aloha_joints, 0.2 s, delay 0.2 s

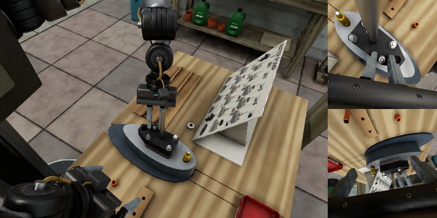R joints 96 27 -93 122 -53 -9 111, 469 -9 992, 17 56 -81, -96 29 0, 110. L joints 106 50 -114 121 -49 5 -93, 479 213 947, 12 -42 -90, -96 -27 0, 22. Torso joints 715. Base. Camera 602 -128 1468, -18 61 -77, 94 34 5
[1.851, 0.865, -1.983, 2.116, -0.857, 0.081, -1.617, 0.20, 1.676, 0.467, -1.627, 2.126, -0.927, -0.160, 1.930, 1.00, 0.715, 0.000, 0.000, 0.000]

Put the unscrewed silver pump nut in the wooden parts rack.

[1.873, 0.819, -2.021, 2.000, -0.864, 0.288, -1.971, 0.20, 1.680, 0.468, -1.625, 2.126, -0.929, -0.155, 1.932, 1.00, 0.713, 0.000, 0.000, 0.000]
